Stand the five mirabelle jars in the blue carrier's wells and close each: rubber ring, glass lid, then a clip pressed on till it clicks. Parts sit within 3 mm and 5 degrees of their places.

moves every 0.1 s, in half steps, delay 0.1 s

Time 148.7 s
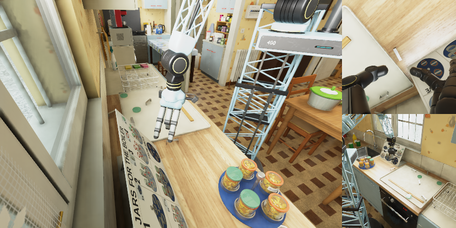C535 R506614392500600500471500404053t500461661i530624657m500537664r470624657e557441412

R423518597500462500500
R424522594500464500500
R424522594500466500500
R424524594500466500500
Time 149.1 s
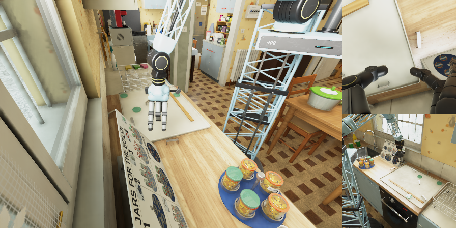C535 R489619413500600501499501400053t500461661i530624657m500537664r470624657e545447432

R424522594498466501500
R425524596498470501500
R424526594499472503500
R424528594501474502500
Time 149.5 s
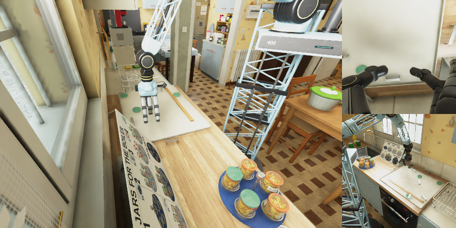C535 R473624434501600500523500403053t500461661i530624657m500537664r470624657e536457452

R424528592501476502500
R424530594498478501500
R431532589498484501500
R439534579501490502500
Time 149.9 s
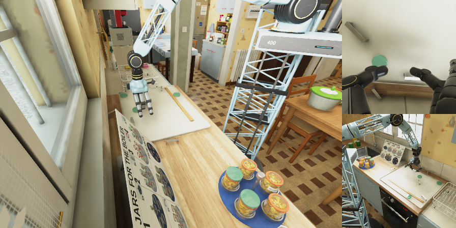C535 R457630455501600500540500409053t500461661i530624657m500537664r470624657e531470469

R452532557
R469528534
R485522516
R496512506
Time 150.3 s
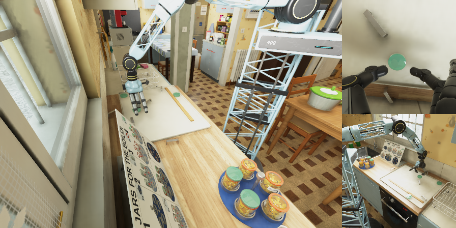C535 R448637466501600500543500410053t500461661i530624657m500537664r470624657e528483478

R500504500
hold
hold
R500500500
hold
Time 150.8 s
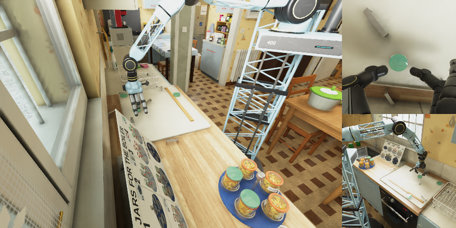C535 R448638466500600501543501410053t500461661i530624657m500537664r470624657e528485478

R501510502
R503526503
R503536503
R501532502
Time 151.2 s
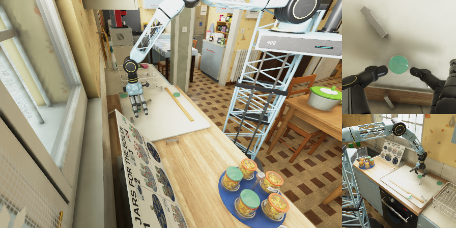C535 R449641467500600501543501410053t500461661i530624657m500537664r470624657e528487478

R500524500
R499512498
R502506499
hold
